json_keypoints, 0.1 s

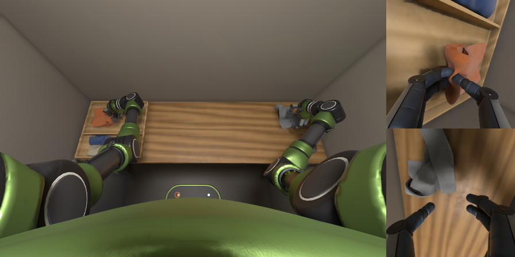R 507 -540 116, 5 0 -100, -98 -21 -5, 60, tips 0 -39 145, 12 38 146, -12 38 147. L 568 481 45, 1 55 -84, 0 84 55, 1, tips 0 12 144, 12 -5 143, -12 -7 144. Base. Head 0 66. Camera 94 -1 918, 41 0 -91, 0 -100 0
{"right": {"points": [500.5, -540.5, 236.3, 545.9, -531.7, 118.6, 468.3, -548.5, 114.3], "thumb": [0.0, -39.1, 145.3], "index": [11.5, 37.6, 146.2], "middle": [-11.5, 37.6, 146.5]}, "left": {"points": [567.2, 415.4, 145.2, 568.2, 489.5, 50.3, 568.2, 472.4, 39.1], "thumb": [0.0, 11.6, 143.6], "index": [11.5, -4.9, 143.1], "middle": [-11.5, -7.1, 144.2]}, "base": [0.0, 0.0, 0.000], "head": [0.001, 1.150]}

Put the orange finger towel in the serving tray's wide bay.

{"right": {"points": [500.6, -540.5, 236.4, 546.2, -531.6, 118.7, 468.0, -548.4, 114.4], "thumb": [0.0, -39.5, 145.2], "index": [11.5, 37.9, 146.2], "middle": [-11.5, 38.1, 146.4]}, "left": {"points": [567.4, 413.5, 144.1, 568.3, 487.4, 49.0, 568.3, 470.6, 38.1], "thumb": [0.0, -8.6, 132.5], "index": [11.5, 6.1, 137.9], "middle": [-11.5, 6.0, 137.8]}, "base": [0.0, -0.1, 0.000], "head": [0.002, 1.149]}
